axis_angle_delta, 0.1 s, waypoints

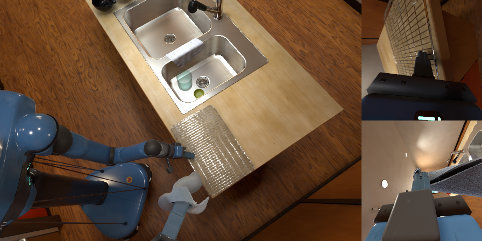R 616 108 1555, 20 98 4, 1 4 -100, 3. L 571 316 953, 74 12 -66, -66 -10 -75, 0. Camera 651 130 2061, -15 30 -94, 97 22 -8

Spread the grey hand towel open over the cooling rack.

right position: 0.0 0.0 0.0; rotation: 0.18 0.98 0.07 0.1; gripper: 0.0
left position: 0.0 -0.1 -0.4; rotation: -0.45 0.89 0.12 0.8; gripper: 0.0
